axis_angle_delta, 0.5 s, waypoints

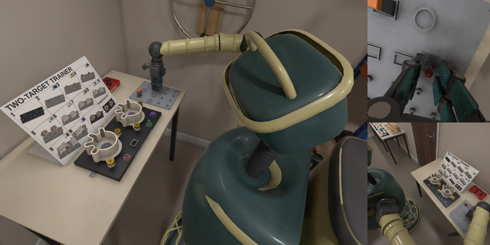R 698 -479 41, 0 0 -100, 22 -98 0, 26. Base. Camera 101 324 737, 31 -64 -70, -85 -51 9

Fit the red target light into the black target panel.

position: 0.0 0.0 -0.5; rotation: -0.44 -0.81 0.39 0.1
base: 0.0 0.0 0.0
